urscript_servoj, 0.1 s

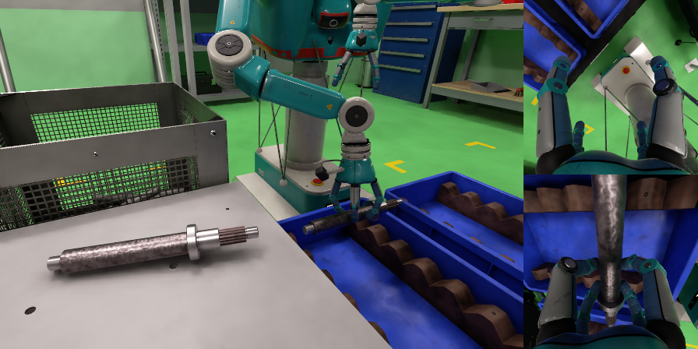R joints 49 35 -55 78 41 -68 -84, 534 -222 377, 21 0 -98, -68 72 -14, 38, tips 0 -26 122, 25 0 122, 0 25 122, -26 0 122. L joints 95 15 -80 113 -101 87 28, 287 -42 610, 0 0 -100, 0 -100 0, 126, tips 0 73 123, 73 0 123, 0 -73 123, -73 0 123. Torso joints 167. Camera 936 -657 745, -80 40 -45, 44 90 1
servoj([0.8614, 0.6173, -0.9672, 1.3589, 0.7168, -1.1798, -1.4734]) # right
rq_move(179) # right
set_thumb([0.000, -0.026, 0.122]) # right
set_index([0.025, 0.000, 0.122]) # right
set_middle([0.000, 0.025, 0.122]) # right
set_ring([-0.026, 0.000, 0.122]) # right
servoj([1.6618, 0.2538, -1.4001, 1.9805, -1.7682, 1.5271, 0.4954]) # left
rq_move(0) # left
set_thumb([0.000, 0.073, 0.123]) # left
set_index([0.073, 0.000, 0.123]) # left
set_middle([0.000, -0.073, 0.123]) # left
set_ring([-0.073, 0.000, 0.123]) # left
set_torso([0.167])

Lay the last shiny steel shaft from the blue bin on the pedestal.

servoj([0.8821, 0.6888, -0.9267, 1.4898, 0.7710, -1.2859, -1.4385]) # right
rq_move(209) # right
set_thumb([0.000, 0.004, 0.104]) # right
set_index([-0.015, 0.001, 0.092]) # right
set_middle([0.000, -0.016, 0.092]) # right
set_ring([0.015, 0.001, 0.091]) # right
servoj([1.6607, 0.2538, -1.4015, 1.9824, -1.7702, 1.5262, 0.4973]) # left
